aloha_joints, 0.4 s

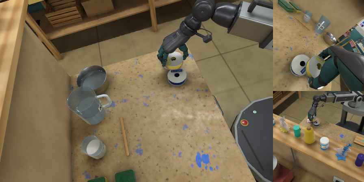R joints 35 102 89 21 -72 -36, 616 -304 75, 0 0 -100, 100 0 0, 73, tips 15 4 122, 22 93 122, 4 92 123, -12 87 120, -28 87 105. Torso joints 505. Camera 764 205 712, 5 -54 -84, -96 20 -18
[0.611, 1.784, 0.089, 0.372, -1.252, -0.634, 0.79, 0.015, 0.004, 0.122, 0.022, 0.093, 0.122, 0.004, 0.092, 0.123, -0.012, 0.087, 0.120, -0.028, 0.087, 0.105, 0.505]

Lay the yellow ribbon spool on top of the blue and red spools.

[0.609, 1.751, 0.082, 0.375, -1.220, -0.645, 0.63, 0.016, 0.024, 0.120, 0.021, 0.082, 0.123, 0.005, 0.084, 0.122, -0.012, 0.086, 0.120, -0.028, 0.087, 0.105, 0.505]
